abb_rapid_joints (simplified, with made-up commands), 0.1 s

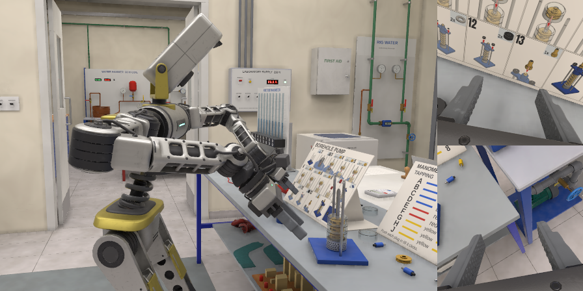R joints 73 91 -83 128 48 -48 -126, 453 -360 187, 72 1 -69, 1 -100 0, 65. L joints 96 62 -126 121 -154 71 111, 473 334 102, 64 34 -69, 47 -88 0, 66. Torso joints 405. Base. Camera 381 -1194 476, -12 98 -13, 99 13 1
T_ROB_R: MoveAbsJ [72.9,90.7,-83.4,128.0,48.0,-48.1,-126.3], v10, fine, tool0;
T_ROB_R: g_MoveTo 65.2;
T_ROB_L: MoveAbsJ [96.3,62.1,-126.0,121.3,-153.7,71.3,110.6], v10, fine, tool0;
T_ROB_L: g_MoveTo 65.8;
Set_torso [404.9];
Set_base [0.0,0.0,0.0];

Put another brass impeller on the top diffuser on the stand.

T_ROB_R: MoveAbsJ [73.1,90.8,-83.1,128.1,48.4,-48.4,-126.5], v20, fine, tool0;
T_ROB_L: MoveAbsJ [95.9,70.7,-125.2,119.7,-154.8,67.4,105.9], v400, fine, tool0;
Set_torso [403.1];
